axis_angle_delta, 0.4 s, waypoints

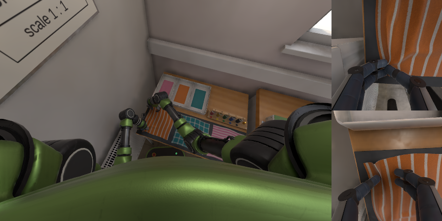R 489 73 22, -1 -1 -100, -34 -94 1, 29, tips 0 -22 145, 12 24 147, -12 24 147. L 328 159 15, 0 0 -100, -40 -92 0, 0, tips 0 4 142, 12 -7 144, -12 -6 144. Base. Head -3 66. Camera 92 -2 877, 40 -2 -91, -5 -100 0

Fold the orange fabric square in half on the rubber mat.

right position: 0.1 0.3 0.4; rotation: -0.98 0.17 -0.14 0.2; gripper: 5.6; thumb: 0.0 -1.5 0.0; index: 0.0 1.2 0.0; middle: 0.0 1.2 0.0
left position: -0.1 -0.1 -0.1; rotation: -0.25 -0.83 -0.51 0.7; thumb: 0.0 -1.4 -0.8; index: 0.0 1.2 -0.6; middle: 0.0 1.1 -0.6
base: 0.0 0.0 0.0
head: -0.5 -1.0
